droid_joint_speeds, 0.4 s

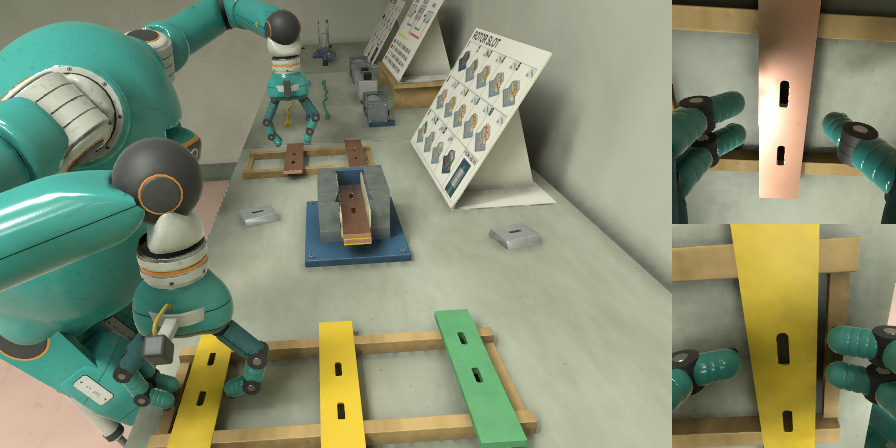R joints -29 63 60 131 -94 103 18, 212 -507 16, 0 0 -100, -99 11 0, 48, tips 0 -33 129, 12 32 130, -12 32 130. L joints 108 91 -75 136 -79 83 64, 365 241 64, 0 0 -100, 99 -11 0, 49, tips 0 33 146, 12 -32 147, -12 -32 147. Torso joints 401. Base. Camera 305 -941 401, 11 90 -43, 99 -15 -5

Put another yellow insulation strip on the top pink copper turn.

[-0.04, 0.02, -0.01, 0.00, 0.00, -0.05, 0.01, 0.62, 0.000, 0.000, 0.000, 0.000, 0.000, 0.000, 0.000, 0.000, 0.000, 0.00, 0.00, 0.00, 0.00, 0.00, 0.00, 0.00, 0.61, 0.000, 0.000, 0.000, 0.000, 0.000, 0.000, 0.000, 0.000, 0.000, 0.001, 0.000, 0.000, 0.000]
